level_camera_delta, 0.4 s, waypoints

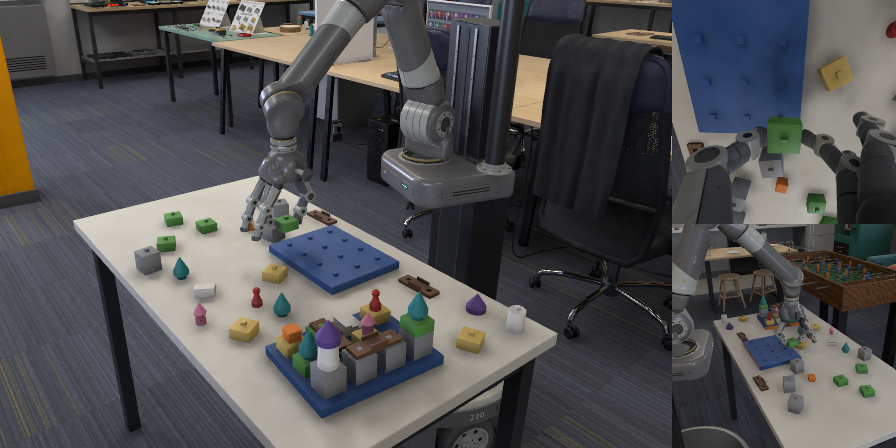R -120 588 1308, 0 100 0, -81 0 -59, 39, tips 0 -32 176, 30 98 175, 0 30 178, -30 95 177. Base. Camera 684, 0 42 91, 100 0 0

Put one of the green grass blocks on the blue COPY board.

R545510533501498500485t500509498i500500500m500485496r500500499 B500500500
